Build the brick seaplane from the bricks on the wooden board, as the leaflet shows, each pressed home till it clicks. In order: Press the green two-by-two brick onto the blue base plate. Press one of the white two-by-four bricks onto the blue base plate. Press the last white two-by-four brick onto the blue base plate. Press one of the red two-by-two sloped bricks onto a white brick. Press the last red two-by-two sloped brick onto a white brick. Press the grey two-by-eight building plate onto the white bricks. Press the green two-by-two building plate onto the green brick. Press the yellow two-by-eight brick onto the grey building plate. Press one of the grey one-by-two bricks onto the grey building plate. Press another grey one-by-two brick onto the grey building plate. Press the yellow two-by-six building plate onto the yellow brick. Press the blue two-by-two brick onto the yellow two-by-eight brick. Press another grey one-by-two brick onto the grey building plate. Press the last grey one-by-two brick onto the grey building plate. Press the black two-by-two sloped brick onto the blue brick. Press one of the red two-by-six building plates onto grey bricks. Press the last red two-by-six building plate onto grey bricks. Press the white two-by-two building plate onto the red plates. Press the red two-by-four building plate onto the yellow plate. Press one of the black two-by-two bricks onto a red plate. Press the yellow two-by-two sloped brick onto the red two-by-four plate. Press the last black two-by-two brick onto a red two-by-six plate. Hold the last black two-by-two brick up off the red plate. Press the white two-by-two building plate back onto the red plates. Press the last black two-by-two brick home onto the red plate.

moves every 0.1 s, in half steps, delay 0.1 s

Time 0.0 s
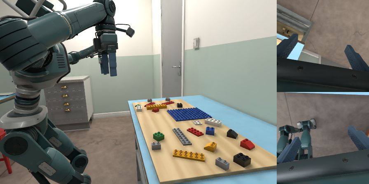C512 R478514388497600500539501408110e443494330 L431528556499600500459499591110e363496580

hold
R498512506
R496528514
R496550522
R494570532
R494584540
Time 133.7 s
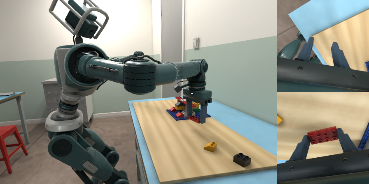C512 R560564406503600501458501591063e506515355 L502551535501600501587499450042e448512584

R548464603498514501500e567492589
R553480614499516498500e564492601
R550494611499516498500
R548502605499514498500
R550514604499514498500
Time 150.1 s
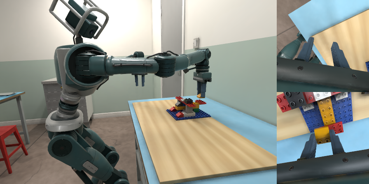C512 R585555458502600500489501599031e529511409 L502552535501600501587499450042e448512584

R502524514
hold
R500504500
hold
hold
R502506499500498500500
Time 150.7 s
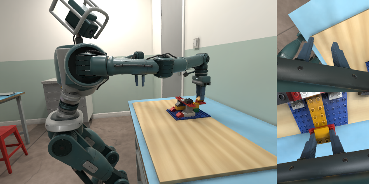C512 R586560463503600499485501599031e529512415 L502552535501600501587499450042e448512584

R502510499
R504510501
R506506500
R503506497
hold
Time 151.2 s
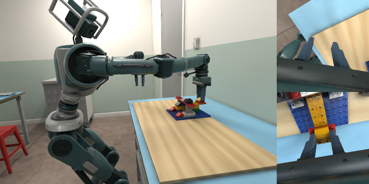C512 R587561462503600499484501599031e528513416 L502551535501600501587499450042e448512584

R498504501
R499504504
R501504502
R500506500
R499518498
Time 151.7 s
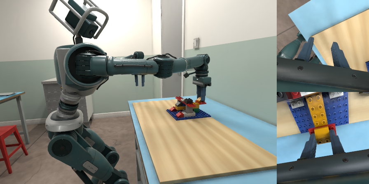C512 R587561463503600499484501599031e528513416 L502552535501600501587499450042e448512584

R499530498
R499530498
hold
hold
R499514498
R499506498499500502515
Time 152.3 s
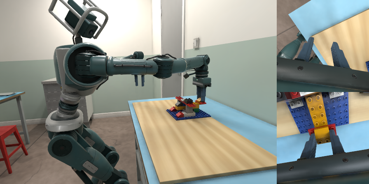C512 R587562463504600500484501599031e528513416 L502551535501600501587499450042e448512584

R499504498499500502512
R499502498500500500500
hold
R500496500
R497478503
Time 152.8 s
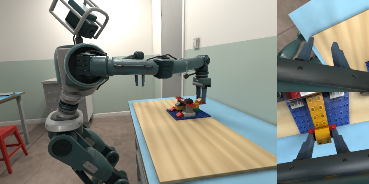C512 R587563462503600500484501599043e528513415 L502551535501600501587499450042e448512584

R491460511500502500500
R470460535500510500500
R449474562501516502500
R441490579501518502500
R442500583500520500500
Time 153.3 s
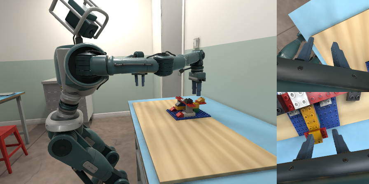C512 R580555470503600500490501600043e528510416 L502551535501600501587499450042e448512584

R444506576500518500500
R448508567500516500500
R460512551500512500500
R474516534501508502500
R488512516501504502500
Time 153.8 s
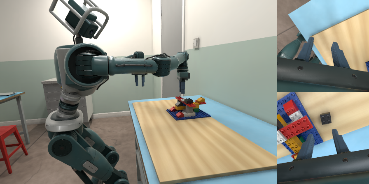C512 R566556489503600499506501600043e527512425 L502552535501600501587499450042e448512584

R495504505500502500500
hold
hold
R499518498
R499538498
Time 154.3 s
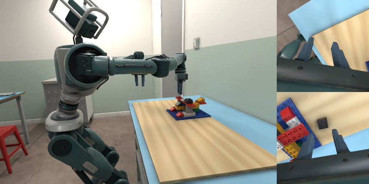C512 R565558492503600499509501600043e527513427 L502552535501600501587499450042e448512584

R502560499
R502570499
R498566501
R496558499
R497562497
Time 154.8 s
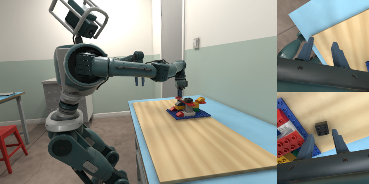C512 R564570492503600499508501600042e526519427 L502551535501600501587499450042e448512584

R502522499
R501504502
hold
hold
R498502501500500500460
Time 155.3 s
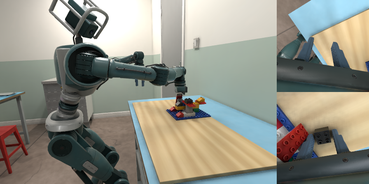C512 R564578492503600499508501600043e525523427 L502552535501600501587499450042e448512584

R498500501502500499460
R500502500502500499460
R502502499500500500466
hold
hold
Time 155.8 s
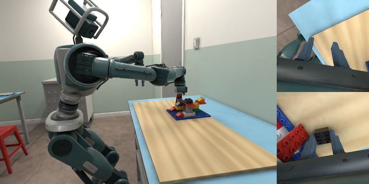C512 R564578492503600499508501600031e525523427 L502551535501600501587499450042e448512584

R500500500
R500486500
R502468499
R504450501
R502438501
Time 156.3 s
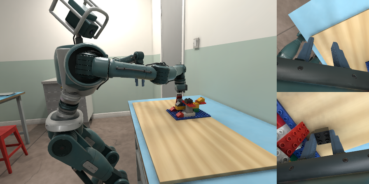C512 R564573492503600499508501600031e526521427 L502552535501600501587499450042e448512584

R499424496500498500500
R493414483500494500500
R490432449500484500500
R487460418501474502500
R489490416501472502500
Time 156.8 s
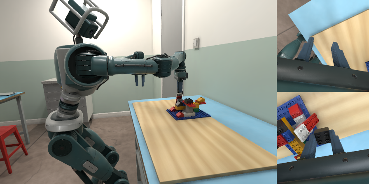C512 R563554484503600499499501600031e528512420 L502552535501600500587499450042e448512584

R490510434499476502500
R492518457498484501500
R496516478500492500500
R499510490
hold
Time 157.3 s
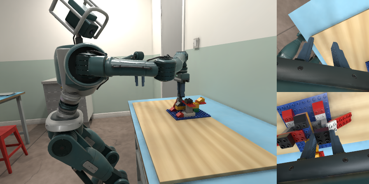C512 R561556471503600500483500599031e528514404 L502552535501600501587499450042e448512584

hold
hold
R500506500
R498510501
R494508502
R494504502
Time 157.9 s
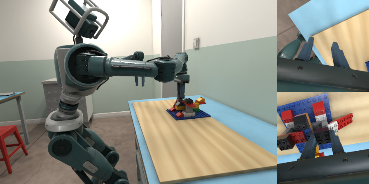C512 R561558471503600500484500599031e528515403 L502552535501600501587499450042e448512584

R497504503
R501504504
R502504499
R500504494
R501504496
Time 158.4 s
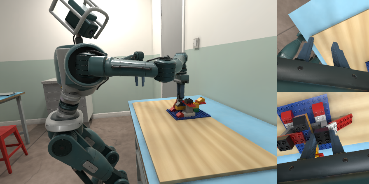C512 R560558471503600500484500599031e528515403 L502552535501600501587499450042e448512584

R501506502
R499518502
R500528500
R499530498
hold
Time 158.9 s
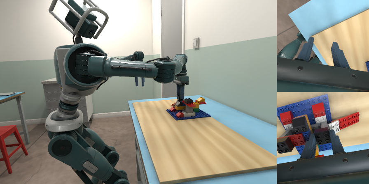C512 R560560471503600500484500599031e528516403 L502551534501600501587499450042e448512584

hold
hold
R502504499
R502494499
R504492499
hold
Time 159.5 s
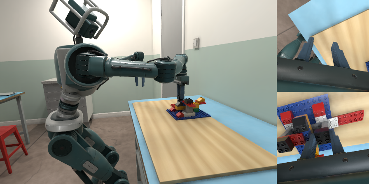C512 R560559471503600500484501599031e528516403 L502552535501600501587499450042e448512584

R504496501
hold
R502500499
R499500498
R498502501
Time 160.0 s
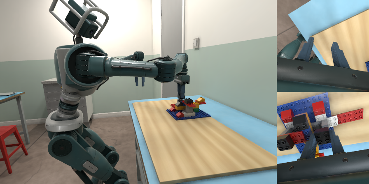C512 R561558471503600500484500599031e528515403 L502551535501600501587499450042e448512584

R499502502
hold
R499502498
R499512498
R499522498
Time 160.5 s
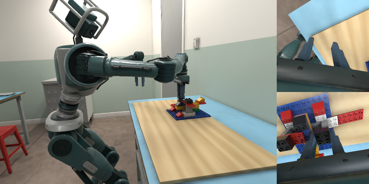C512 R561559471503600500484500599031e528515403 L502552535501600501587499450042e448512584

R500518500
hold
hold
R500508500
R500500500498500501515
R500498500498500501508
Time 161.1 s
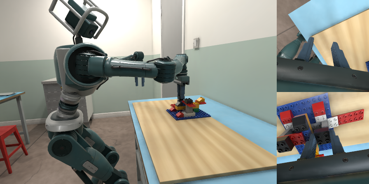C512 R561560471503600500484500599031e528516403 L502552535501600501587499450042e448512584

hold
hold
R500496500
R500476500
R499458498
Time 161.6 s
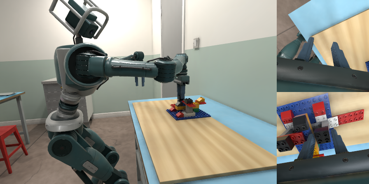C512 R561559470502600499484501599039e528516403 L502552535501600501587499450042e448512584

R498468499
R498490501
R501500502
R501500502500500500469
hold
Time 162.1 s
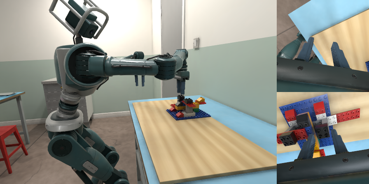C512 R560553471503600500484501599039e528513404 L502552535501600501587499450042e448512584

hold
hold
hold
hold
R500502500
